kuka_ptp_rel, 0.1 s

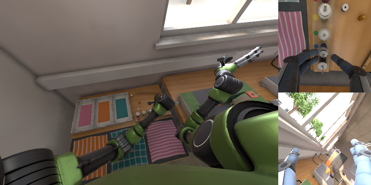R joints 48 14 136 15 -71 30, 463 -636 487, 49 -79 36, -68 -10 72, 126, tips 0 -75 146, 12 74 147, -12 74 147. L joints -60 22 95 -34 -93 -130, 401 -211 101, 1 0 -100, 100 -1 1, 31, tips 0 25 145, 12 -24 146, -12 -23 146. Torso joints 599. Base. Head -10 55. Camera 104 -15 791, 56 -10 -82, -17 -98 0

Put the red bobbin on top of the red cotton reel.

L: PTP_REL {A1 -0.02, A2 0.29, A3 0.53, A4 -0.05, A5 -0.69, A6 -0.45}
